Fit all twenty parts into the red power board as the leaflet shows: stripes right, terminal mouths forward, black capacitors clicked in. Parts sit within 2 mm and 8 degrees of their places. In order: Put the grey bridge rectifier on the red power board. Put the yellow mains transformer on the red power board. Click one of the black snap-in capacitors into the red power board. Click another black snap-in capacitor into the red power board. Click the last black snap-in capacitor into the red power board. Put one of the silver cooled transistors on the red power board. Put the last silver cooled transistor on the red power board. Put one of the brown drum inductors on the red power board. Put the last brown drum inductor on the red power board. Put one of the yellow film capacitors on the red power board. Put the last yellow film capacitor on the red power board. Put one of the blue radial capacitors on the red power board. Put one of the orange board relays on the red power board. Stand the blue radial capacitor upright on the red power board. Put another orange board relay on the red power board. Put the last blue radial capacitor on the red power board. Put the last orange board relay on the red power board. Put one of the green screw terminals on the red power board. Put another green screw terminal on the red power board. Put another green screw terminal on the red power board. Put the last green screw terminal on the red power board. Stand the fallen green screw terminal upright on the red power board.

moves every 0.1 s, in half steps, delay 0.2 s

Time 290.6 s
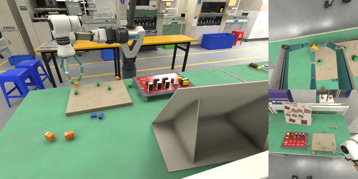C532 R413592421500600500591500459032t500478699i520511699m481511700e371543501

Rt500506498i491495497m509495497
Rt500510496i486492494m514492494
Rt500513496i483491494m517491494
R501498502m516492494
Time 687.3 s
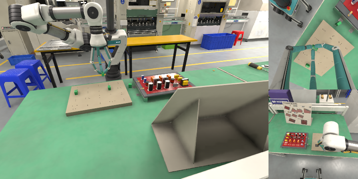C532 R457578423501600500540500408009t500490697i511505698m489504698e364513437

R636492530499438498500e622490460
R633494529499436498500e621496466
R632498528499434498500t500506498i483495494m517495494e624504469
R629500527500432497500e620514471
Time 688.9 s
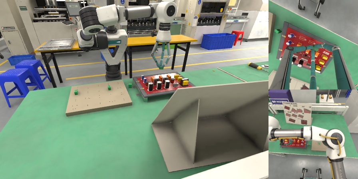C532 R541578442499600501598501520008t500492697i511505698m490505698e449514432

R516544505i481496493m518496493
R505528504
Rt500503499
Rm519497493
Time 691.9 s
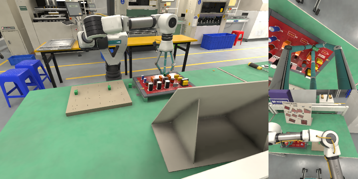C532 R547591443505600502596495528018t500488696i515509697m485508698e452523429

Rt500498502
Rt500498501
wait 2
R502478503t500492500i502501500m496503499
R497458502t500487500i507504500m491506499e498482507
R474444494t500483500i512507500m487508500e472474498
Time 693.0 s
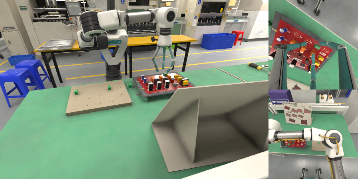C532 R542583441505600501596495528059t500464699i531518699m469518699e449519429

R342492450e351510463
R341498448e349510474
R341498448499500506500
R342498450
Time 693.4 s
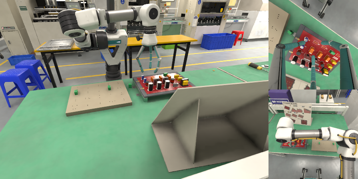C532 R519581432505600501596495528068t500459699i535520699m465520699e427517423

R345498450
R345498450499500506500e354528507
R343498449e357528518
R342498450499500506500e361528527
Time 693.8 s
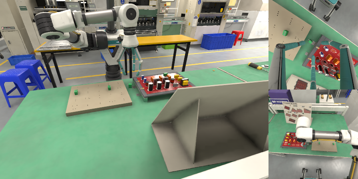C532 R493581423504600501596496528068t500459699i535520699m465520699e403520420

R341498448e364534535
R341498448499500506500e369534541
R342498450e375540547
R342500450e380542553
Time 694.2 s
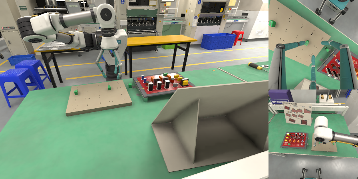C532 R467581414502600500596498528068t500459699i535521699m465520699e379524424

R343500449498500504500e390544556
R347502451e399542559
R357510454
R380522461
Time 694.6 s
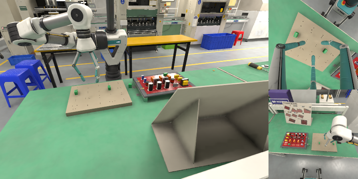C532 R442581405501600500596499528068t500459699i535521699m465520699e359530432

R406532472500500503500
R443538483
R471538491
R492526499500500503500
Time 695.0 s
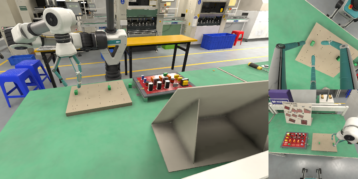C532 R422585398500600500596500528068t500459699i535521699m465520699e346537440

hold
hold
R502500503
hold
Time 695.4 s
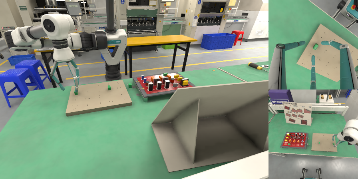C532 R420589397499600500596501528068t500459699i535521699m465520699e343540442

hold
R501512502502502499500t500505500i496497500m505497500
R498524501500504497500t500511500i491494500m509494500
R498530501t500512500i490494500m510494500
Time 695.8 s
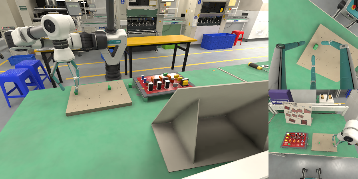C532 R420589397499600500596501528068t500459699i535520699m465520699e343540442

R498526501500502497500t500512500i490494500m510494500
R501518502t500512500i490494500m510494500
R501512502t500510500i490494500m510494500
R502506503t500504499i495497499m505497499
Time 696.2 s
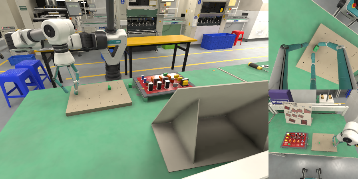C532 R420594397500600500596500527040t500474699i523513699m477513699e342542442

Rt500501500i500501500m501500500
Rt500503499i496498499m504498499
Rt500508498i489495497m511495497
R501496502t500513496i483490494m517491494
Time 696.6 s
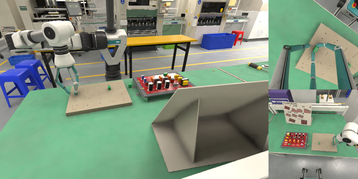C532 R420596397501600501596499527027t500481699i518510699m482510699e342543442

R501490502t500511497i482491494m518491494
R501474502t500506498i483493494
R502454503t500489504i498504501m502504501e509482496
R516428508500506500500t500487504m502505501e516468491
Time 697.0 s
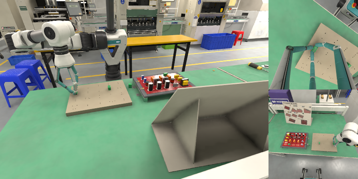C532 R420595397501600501596499527014t500494695i516505698m484505698e342543442

R533412515500512500500t500489504i497505501m502507501e530454483
R571418530500522500500t500498501i496503500m504504500
R604434543501532502500
R629458552501540502500i495500500
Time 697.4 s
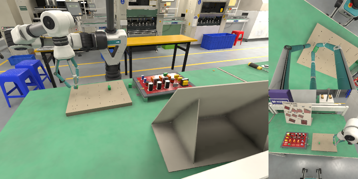C532 R423585398501600501597499523026t500482700i517510700m482510700e344538441

R639474554501546502500i495499499m505499499e587450449
R640486556500550500500i494498499m506498499e590452454
R637492556500554500500m506497498e594452459
R637496556499558498500i493498498m507497498e596456462
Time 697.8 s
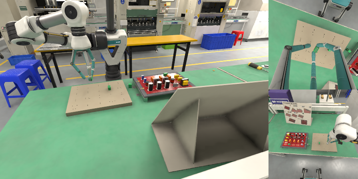C532 R443578406500600501600500501026t500483700i517511701m483512701e356530434

R636500554499560498500i493497498m507497498e602458467
R635500552499562498500m507497498e606460472
R635498552500562497500i492497498m508497498e609454480
R633498554502562499500i492498497
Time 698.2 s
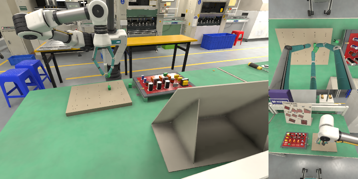C532 R464578414500600500595500470025t500483700i517510701m483510700e373521428

R633498554502562499500m509498497
R633498554499562498500i491498497
R636500554499560498500m510498497e622462505
R637498556499558498500
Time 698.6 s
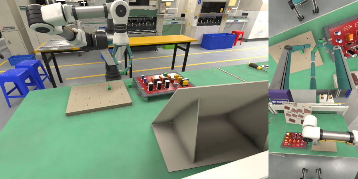C532 R486578423500600500579501439024t500483700i517509700m483508700e392513425

R639498557499556498500i490498497
R640500556499554498500m510499497
R642502555499552498500i489499497e636482530
R639508554499546498500m511499497e634490534
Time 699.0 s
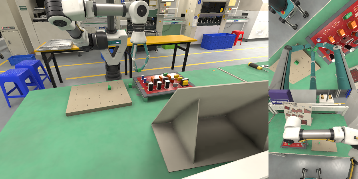C532 R507578432500600500555500417024t500483700i517508700m483508700e414506427

R628514550499540498500i489499497e623496536
R601532540499528498500i488499497m512499497e597506528
R573546528500520497500
R540550518
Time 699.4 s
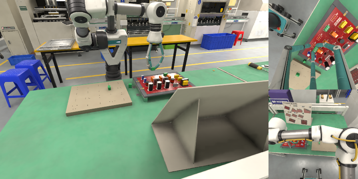C532 R529579440499600500533500405024t500483700i517508700m483508700e436503433

R517546510i487499497
R505530504m513499497
hold
Ri486498496
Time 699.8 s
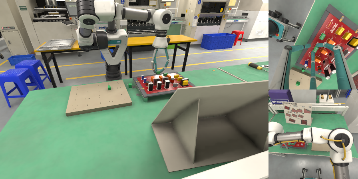C532 R536587443500600500526500404024t500483700i517509700m483508700e445506435

Rm514498497
Rm514498496
Ri485498496
R500498503501500502500m515498496
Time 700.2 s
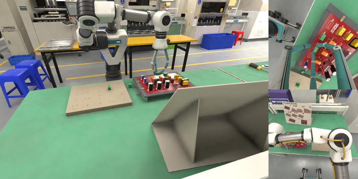C532 R536588443501600500527500404024t500483700i517509700m484509700e445507434

R500500497518502504500
R503502490536502508500
R505504489536502508500i484497495m515498495
R502506493524502505500m516498495
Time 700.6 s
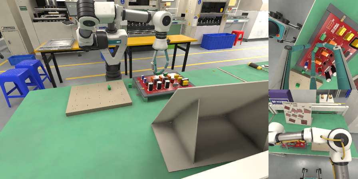C532 R536588443499600504526504404024t500483700i517509700m484509700e445507434

R501504502i483497495
R501504504
R502506503m516498495
R501508502i482497495
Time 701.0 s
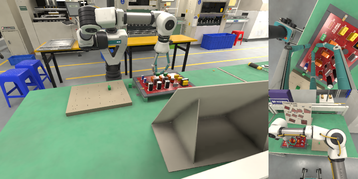C532 R536589442497598518525518405024t500483700i517509700m484509700e447514431

R502508503m517498495
R501498502i482497495
hold
hold
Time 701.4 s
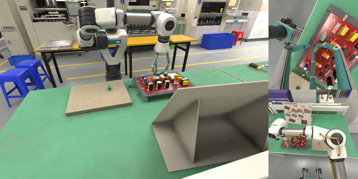C532 R536590442497598518525518405023t500483700i516508699m484508699e447514431

Ri481498495
Rm518499496
hold
Rm519499495
Ri480498495
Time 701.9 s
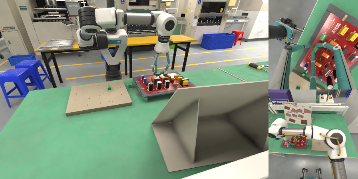C532 R536590442497598518525518405023t500483700i516508700m484508700e447514431

R500496503i480498494m519499494
R501496504494500499500m520499494
R501496504489498498500
R501498504486498498500i479498494
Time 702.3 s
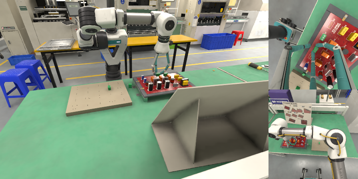C532 R536590442497598518525518405023t500483700i516508700m484509700e447514431

R501500504
R500502503
R501504502i479498493m521498493
R501506502
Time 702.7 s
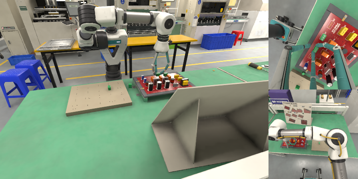C532 R536589442497599512526512404023t500483700i516509700m484509700e446512431

R502508503i478498493
R502510503i478498493
R501498502m522498493
hold
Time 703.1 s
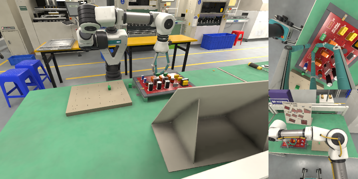C532 R536590442498599511526511404023t500483700i516508699m484509699e446512431

hold
Rm523498494
Ri478498493
hold
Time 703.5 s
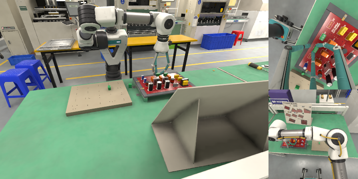C532 R536590442498599511526512404023t500483700i516508699m484509699e446513431

Ri477498493m524498493
R501500504500502500500
R501500504500504500500m524497493
Rm525497492
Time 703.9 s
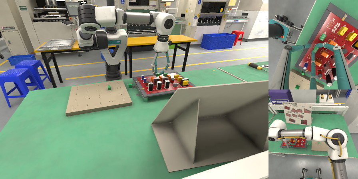C532 R536590442498599511526512404023t500483700i516509699m483509700e446512431

R501500504500504500500
hold
hold
R502502503i476498493m526497492
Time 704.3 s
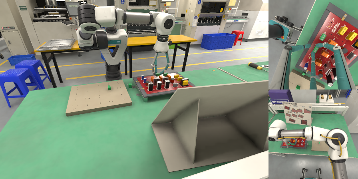C532 R536590442498599511524512404023t500483700i516509699m484509700e446512431

R501504502m526496492
R501506502
R501508502
Rm527496492
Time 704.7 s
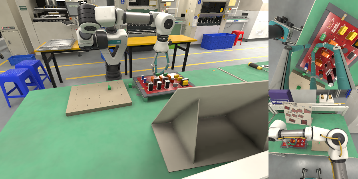C532 R536590442498599511523512403023t500483700i516509700m484509700e446512431

R501510502
R501500502i475498493
Rm527496491
hold
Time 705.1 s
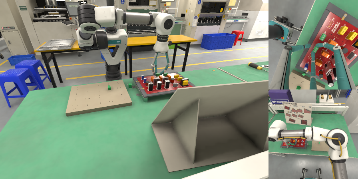C532 R536591442498599511523511403023t500483700i516509700m484509700e446513431

Ri474497492
hold
Ri473497491m527496490
hold
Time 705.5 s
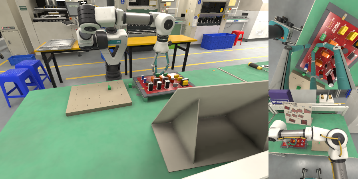C532 R536590442498599512523512403023t500483700i517509700m485509700e446513431

Ri472497491
Ri472496490
hold
R502498503500498500500
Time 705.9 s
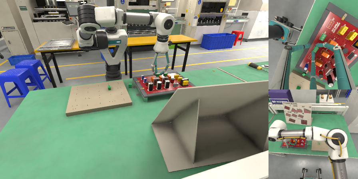C532 R536590442498599512523512403023t500483700i517509700m485509700e446513431

R502500503500494500500i471496490
R500502503
R500504503
Ri471496489
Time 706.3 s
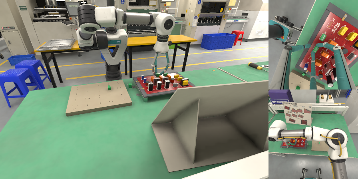C532 R536590442498599512525512404023t500483700i516509700m485509700e446513431

R501504502i470496489
hold
Ri470496489m528496490
hold
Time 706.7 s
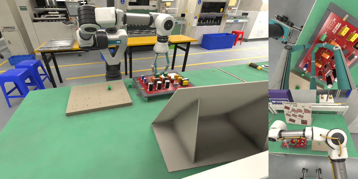C532 R536591442498599512526512404023t500483700i516509700m484509700e446513431

hold
Ri505503500m495503500
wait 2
Ri505503500m496502500
Ri501501500m499501500
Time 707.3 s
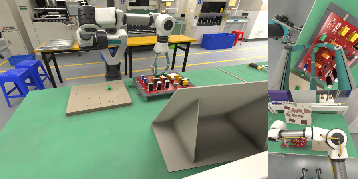C532 R536591442498599512526512404029t500483700i520511700m481511700e446513431

hold
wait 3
R501480504t500491500i501501500m499501500
R500460503499496498500t500489500i503502500m496502500
R492444499499484498500
